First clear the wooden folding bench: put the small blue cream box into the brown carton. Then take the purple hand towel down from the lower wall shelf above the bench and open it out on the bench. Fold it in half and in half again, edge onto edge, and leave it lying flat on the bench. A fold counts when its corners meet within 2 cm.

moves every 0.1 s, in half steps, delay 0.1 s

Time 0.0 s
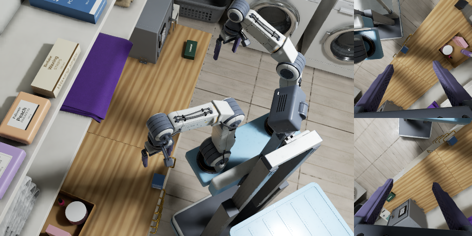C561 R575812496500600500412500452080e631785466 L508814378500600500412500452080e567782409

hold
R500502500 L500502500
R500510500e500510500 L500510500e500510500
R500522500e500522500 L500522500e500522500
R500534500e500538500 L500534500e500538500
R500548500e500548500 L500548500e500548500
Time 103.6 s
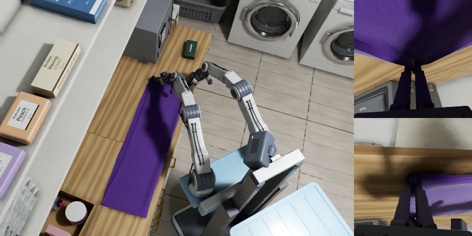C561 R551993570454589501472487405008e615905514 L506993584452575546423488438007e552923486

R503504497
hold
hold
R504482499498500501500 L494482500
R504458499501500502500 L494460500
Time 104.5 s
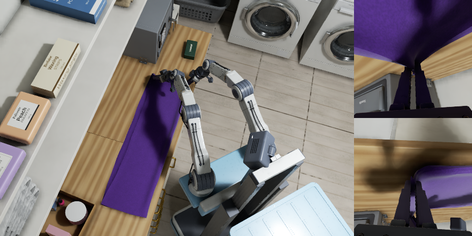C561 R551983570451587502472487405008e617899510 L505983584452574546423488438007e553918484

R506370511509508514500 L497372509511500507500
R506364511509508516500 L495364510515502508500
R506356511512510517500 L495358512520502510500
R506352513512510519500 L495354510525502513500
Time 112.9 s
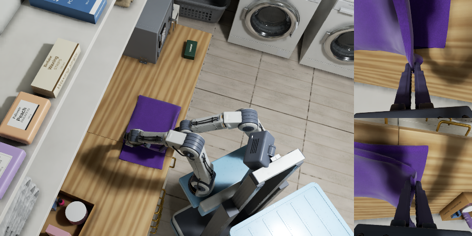C561 R517961455455589493480483404007e612878456 L472961468476590536468528409005e547872420

R536378619503502503500 L533376617506502511500
R538378624506504504500 L535376623507504515500
R538382626506504506500 L536380627509504516500
R540384630506506506500 L538382631510506518500
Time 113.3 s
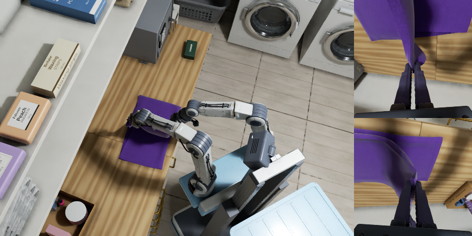C561 R523940476453588496479484404007e623873462 L478939489470587539464527411005e555870421

R538386633507506508500 L538386633511506520500
R538390633507506508500 L539390635511506520500
R538392633507506510500 L541394634509508522500
R540398632507506510500 L540396632512508524500
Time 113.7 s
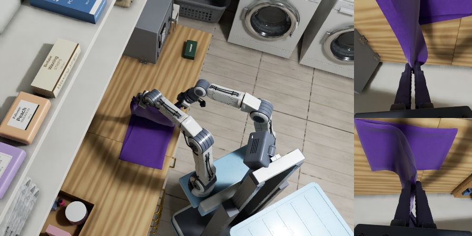C561 R529922497448586500477486404007e628872466 L484922509463582544459527413005e556871426

R540404630507508510500 L540404632512508525500
R540410630507508510500 L538408631512508525500
R538412631508508512500 L538412633513510527500
R538416631510508512500 L538416631513510527500
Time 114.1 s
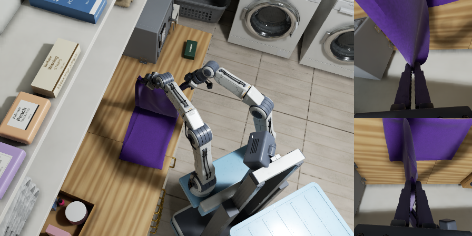C561 R535907518444582506474488404007e628873472 L490907530454574550451526417005e555873436

R538428626510508512500 L538428626513510527500
R536446619507508510500 L535448617510508526500
R530484600505506509500 L528490594508506518500
R521524573 L518530563
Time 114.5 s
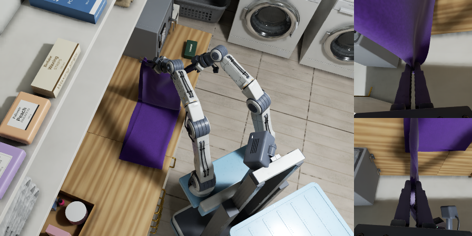C561 R540898535440579511471491405007e626875479 L495898547448565555445524420005e555877445

R507556521503500501500 L502558512503502501500
R493574471499498496500 L488570462498500494500
R479578421496496493500 L474574414493496483500
R471576390494494487500 L467576385490492476500
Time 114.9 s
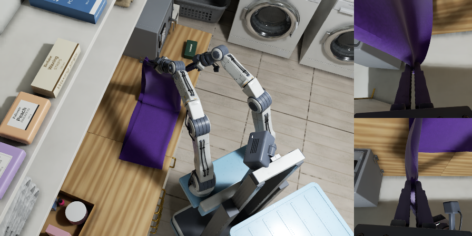C561 R540908536439579511471491405007e628875478 L494908547448565555445524420005e556877444

R465574372492492488500 L463576371489492472500
R463574365492492488500 L463574365489492472500
R463576365492492488500 L460576364487492473500
R463578365492492488500 L463578365487490473500
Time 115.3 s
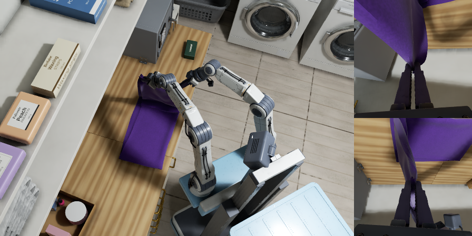C561 R535918519444582506474489404007e629873472 L489918529455574550451527417005e556873435

R464580367492492488500 L462582367488490475500
R466582368492492488500 L464584369490492476500
R467586370493492490500 L463586371490492476500
R465588371493494490500 L464586373490492476500
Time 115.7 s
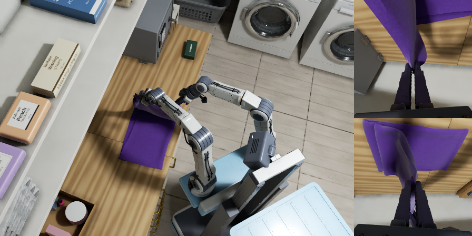C561 R528933496450586500477486404007e627872466 L483933506465583543459528413005e556871425

R466592374493494490500 L465590377490492476500
R467596378493494492500 L466596381491492480500
R470604386494494494500 L468604386493494483500
R470612394494496496500 L470612394494494487500
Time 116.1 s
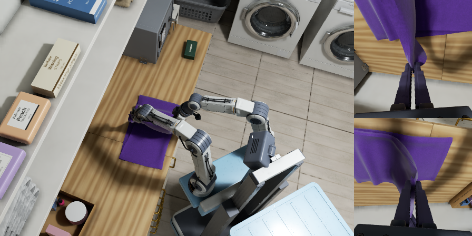C561 R523948476454589495479484403007e621874462 L477948487474589538466529410005e552871423

R473620402494496496500 L472618400495494491500
R476618411 L475616409495496491500
R484588436497498497500 L481586435
L488550464
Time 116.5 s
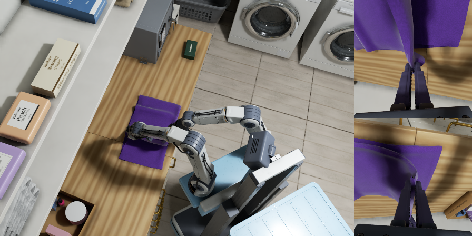C561 R519964463456589493480483403007e615876460 L474964473477590536469528409005e548872422

hold
R501506496
L499502498500498500500
hold
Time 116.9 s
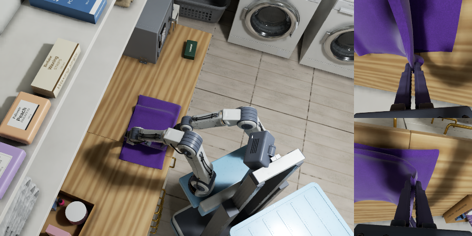C561 R518968460456590492480482404007e611878459 L473968470478591535469528409005e544873422

hold
R510458532503500501500 L508458531501500504500
R518416563503502503500 L518416563502502508500
R525380591504502505500 L525380593504502511500
R529370602504504505500 L529370604506502511500
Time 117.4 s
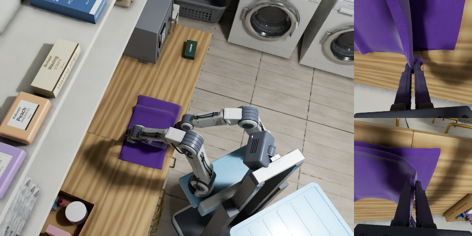C561 R519963464456589493480483403007e614877460 L474964474477590536469528409005e547872422

R530370608504504505500 L531370610506504513500
R534372613504504507500 L535372615507504515500
R536376619507506508500 L534376619509506520500
R537380623507508510500 L535380623512508524500
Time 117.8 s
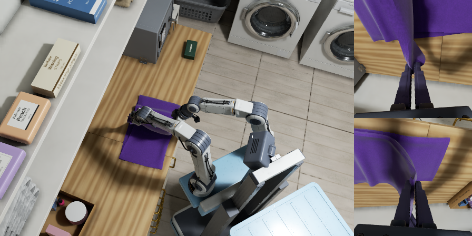C561 R523943480453588496479484404007e623873463 L478943491471588538465528411005e554871423

R538384626509508510500 L536382627513508527500
R537386629508508512500 L537386629513510527500
R538392633510508512500 L538390633513510527500
R539396635510508512500 L540394636514510529500
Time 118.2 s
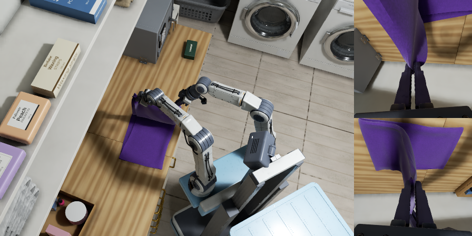C561 R529924500448585501476486404007e628872466 L484925510462581544458527414005e556871426

R540402638511508513500 L541400640514510531500
R544406643511510515500 L542406644515512535500
R545412647511510515500 L544412650516512537500
R546418649512512517500 L544416652519514540500
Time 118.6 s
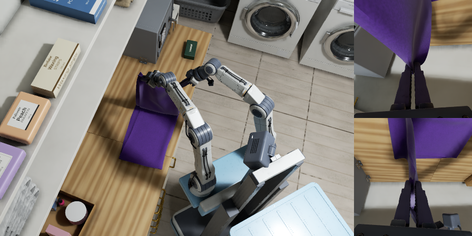C561 R536907524441580509472490404007e629873475 L491907535451569552448524418005e556874439

R544424652512512519500 L546422655520514544500
R544430652515514520500 L545428654521516546500
R543444640514512519500 L543442642518514543500
R538460626511510515500 L538458626516512537500
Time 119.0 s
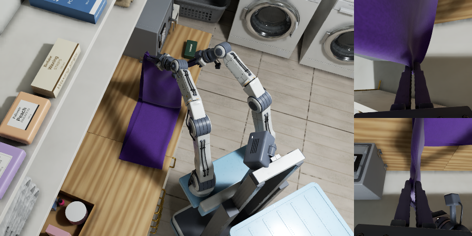C561 R542896545435574516468492406007e627876483 L497896556442554561438520424005e557879449

R535476615511510513500 L535476615515512535500
R532488605511510513500 L531488603515512533500
R524494576 L522496575510510526500
R514496544 L514498544507506515500
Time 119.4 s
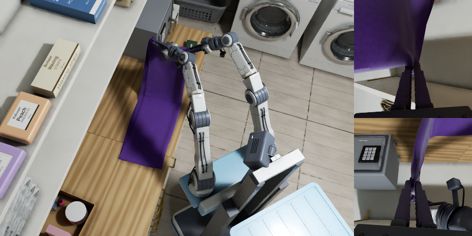C561 R548891564430568524463495407007e627881493 L503891575437537569430513429005e558887462

R505498517503502503500 L504498518
hold
hold
hold
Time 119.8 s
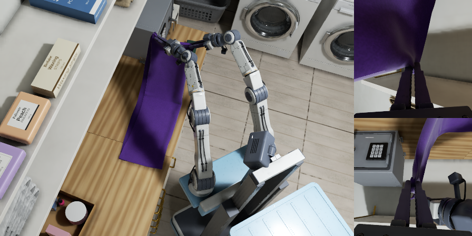C561 R549891570429565527462496408007e627883496 L505891581437531571428511431005e559890466

hold
R505530517 L501532516
R510560532 L507562534
R513590542497500499500 L509592541497498497500
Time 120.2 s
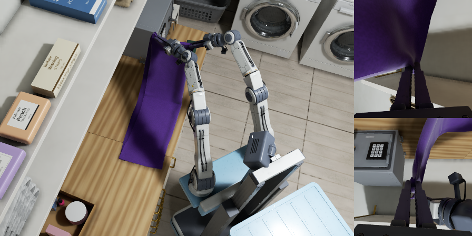C561 R549892570429565527462497408007e627883496 L505891581437531571428511432005e559890466

R512602536497500497500 L508604537498498494500
R510606524496498495500 L506606525497496490500
R508604518 L502604518496496489500
R506578511499498496500 L502578512
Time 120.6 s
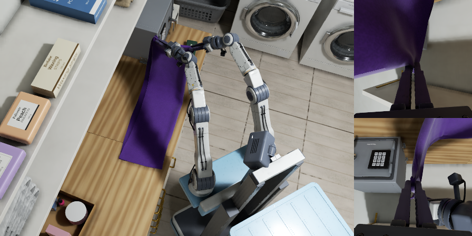C561 R551906576429566526462496407007e629883497 L506906587437533570429512431005e559895471

hold
hold
hold
hold
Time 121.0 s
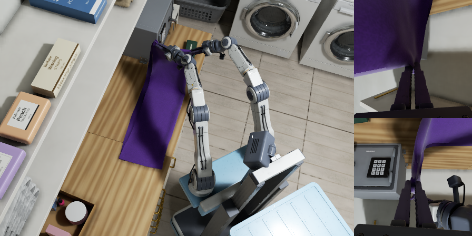C561 R552916578430567525463496407007e629883498 L507916589437536569430514430005e559897472

hold
hold
hold
R489484459497498497500 L485482461497498497500
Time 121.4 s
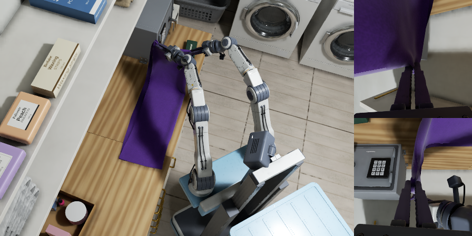C561 R552916578430567525463496407007e629883498 L507916589437536569430514430005e559897473

R477468421496498495500 L476466424495498491500
R468456386496496493500 L464454388494496487500
R466458374496496493500 L462456374493496483500
R464470369493494490500 L460470368491492478500
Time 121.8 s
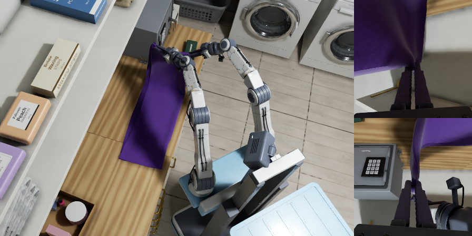C561 R548911567431569523464495407007e630878489 L503912578438540568432515429005e558886461

R462482363492492488500 L459482360489490472500
R461498359489490485500 L458496356485488467500
R461512359489490485500 L458510356485488465500
R462526361489490485500 L459524358485490465500
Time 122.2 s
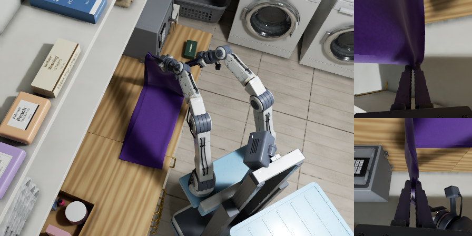C561 R542909546435574517467493406007e630874479 L497909557442553562438520424005e557877446

R462538363489490487500 L461536359487490466500
R464550367491492486500 L462548361488490468500
R465558371492492488500 L463556365488490470500
R467566376492492488500 L463566371489490472500
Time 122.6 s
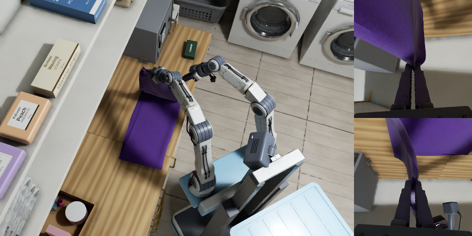C561 R537914527440579511471491405007e631872473 L492914538448565556444524420005e557873437

R468572380490492488500 L465572377489490472500
R469578384490492488500 L467578383489490472500
R468580388490492488500 L468580386489490472500
R469582390492492488500 L468582388490490474500
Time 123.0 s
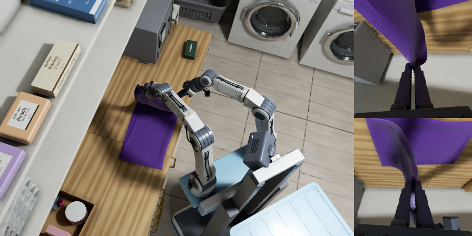C561 R531925508445583505474488404007e630872467 L486925518456575549452527416005e557871428

R472584392492492488500 L469584390490490474500
R472586392492492488500 L471586390490490474500
R472588393493492490500 L472588393487490473500
R474588399493494492500 L471588398491492478500
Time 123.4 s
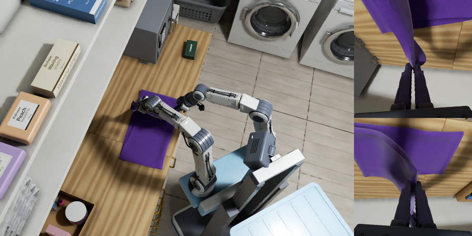C561 R526940489451587499477486404007e625873464 L481940499467584542461528412005e555870424

R474588405494494494500 L472590406492494482500
R476590411496496495500 L474592412494496487500
R477592415496496495500 L475592416494496489500
R478594419496496495500 L476594417495496491500
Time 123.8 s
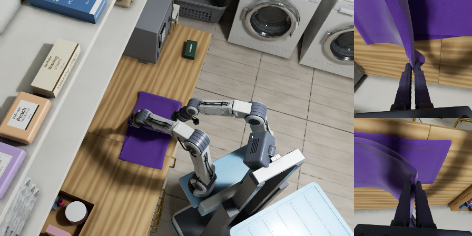C561 R522954474454589495479484404007e618875462 L476954484474589538466528410005e550871423

R480590424 L477590423495496491500
R487568445497498497500 L484568444
R492538469
hold
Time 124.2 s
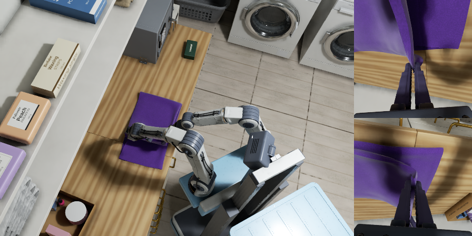C561 R519967463456590493480483403007e612878459 L473967473478591536469528409005e545873423

hold
hold
hold
R498520486502500499500 L493514479502492499500
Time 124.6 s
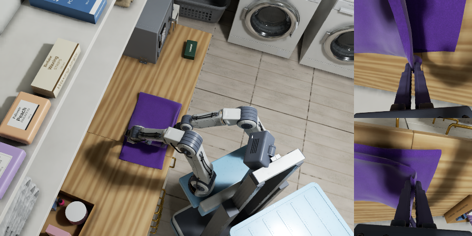C561 R518968462456590493480483403007e612878459 L473968472478591535469528409005e545873423

R493540471504502499500 L488530462502486499500
R488560457506502498500 L486552450503480501500
R488568456506502498500 L485564454503480501500
R488568457506502498500 L488572462501480502500
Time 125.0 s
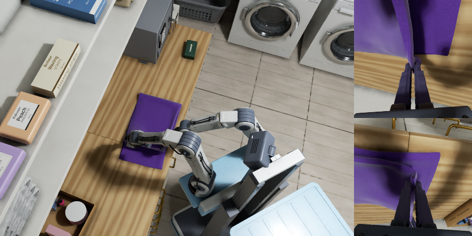C561 R517975457457590495479485403007e607880457 L471974466475590535476529407005e542874422

R490564461 L490572468501482502500
R491558465 L493566473
R493552473 L495556478
R496536482 L498538486
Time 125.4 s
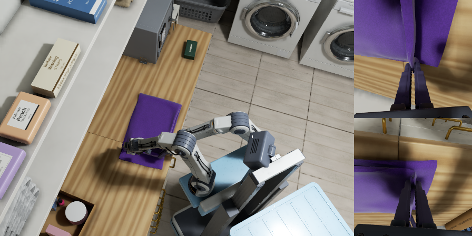C561 R515985451457590497478487403007e602884454 L470985462472590533483529406005e537876423

R499520490 L498522492
R501508496500500500500 L499508496
hold
hold
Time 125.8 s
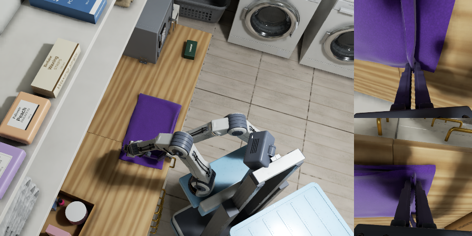C561 R515988450457590497478487403007e600885454 L470988461472590533483529406005e535877423

hold
R502500499500500500531 L500500500500498500534
hold
hold
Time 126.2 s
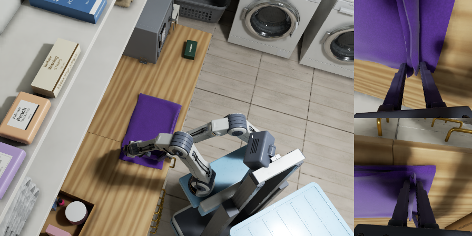C561 R515988450457590498478487403038e600885454 L470988461471590533484529406039e535877423

hold
hold
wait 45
R499496498 L499498498
R497484490 L496484489496500501500
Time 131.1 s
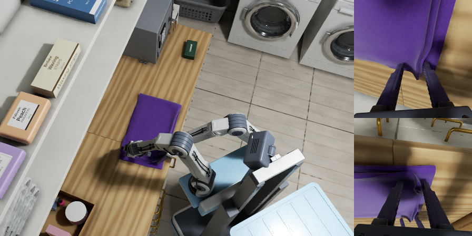C561 R515988450457590497478487403038e600885454 L470988461471590533484529406039e535877423

R494466481 L493466479495498504500
R493446477498500501500 L492446475499500503500
R494434481496498501500 L492434475502500499500
R495422485492496502500 L493424479
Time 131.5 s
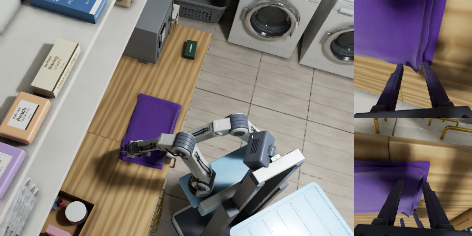C561 R514981447457590497479486403038e603883453 L469981458470590532484528405039e540874420

R496422489492496502500 L496422482
R498438492 L498440488
hold
L499486498
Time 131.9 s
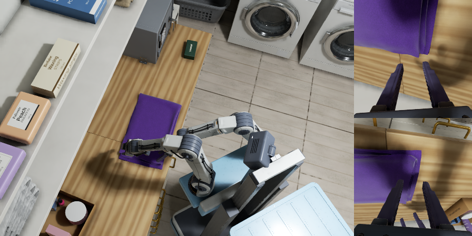C561 R514971446456590493480483403038e607881453 L468971455471590532484529406039e545872418

hold
hold
hold
R522482531496498501500 L531512498486510488508
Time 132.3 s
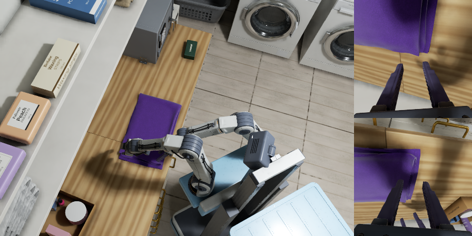C561 R514970446456590493480483403038e607880453 L468970455471590532484529406039e545872418

R545464561494498502500 L561526493470518478511
R562448589492496502500 L578542488460522473500
R569446598492496501508 L577556484460520475500
R568452600 L564568484466516479500
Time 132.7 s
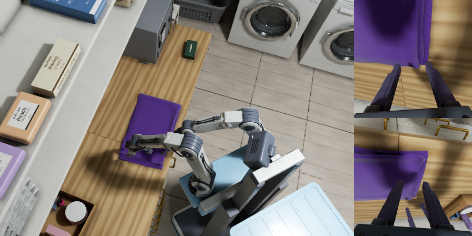C561 R522964457455589489482479404044e616876458 L478976454485597519477515404050e544873420

R566458603496498499512 L553576487474512483500
R563466604 L536576493
R555470600500500500500 L522572495492504494500
R540480573 L510554499
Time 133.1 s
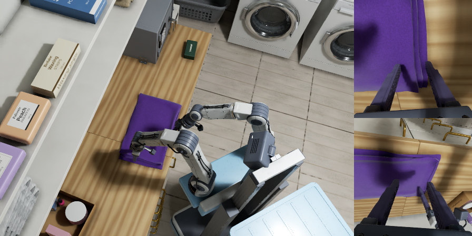C561 R531958473455589487483477404056e625873463 L485988453493599508473506404050e539875425

L504534501497500499490
L504514505
R504500505 L503504510500500500482
L504500511
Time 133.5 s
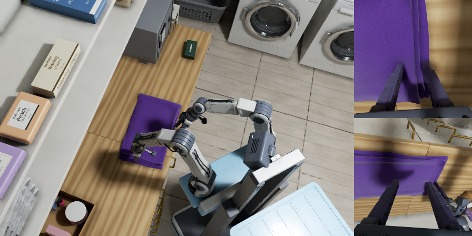C561 R534957478455589487483478404056e627872464 L485992453493600507473505404030e537876426

R501500502 L504500513500500500490
L505500515
L505500515500500500490
L505500515
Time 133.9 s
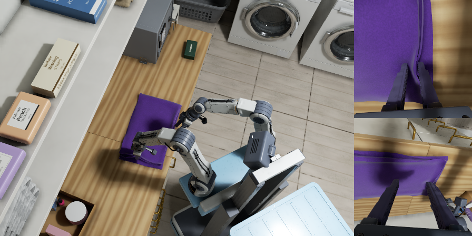C561 R534957478456589487483478404056e627872464 L486992455493600507473505404010e537877427

L505502515500500500495
L502502512500500500495
L502502508
hold
